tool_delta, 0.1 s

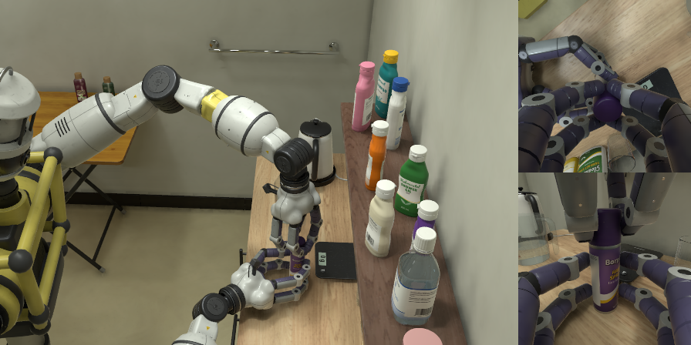R 112 1377 1381, 76 11 65, 65 0 -76, 40, tips 30 -32 234, 29 34 234, -29 34 234, -29 -33 234. L 114 1289 1381, 6 100 3, 62 -6 78, 3, tips 31 15 232, 29 -13 231, -29 -7 230, -29 12 232. Camera 1439, 0 59 81, 100 0 0

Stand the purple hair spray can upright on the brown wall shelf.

R500500500500500500485t500519493i500474492m500473491r500525491 L500500501500500500533t499521502i500477503m500471504r500525502
